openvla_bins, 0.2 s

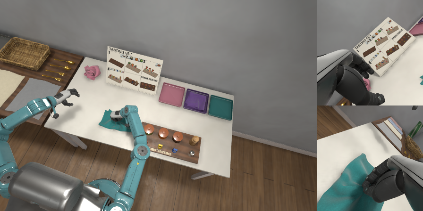R -298 106 1253, -11 45 89, -97 -25 1, 0, tips 15 46 121, 22 53 124, 4 55 125. L -526 -36 1088, 15 21 97, -50 86 -11, 50, tips 15 -14 125, 21 -79 126, 4 -79 125. Base. Camera 2051, 10 -45 -89

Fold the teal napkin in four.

127 131 134 128 128 128 0 128 128 128 128 128 128 128 128 128 128 128 128 128 128 128 133 128 128 128 128 128 128 128 128 128 128 128 128
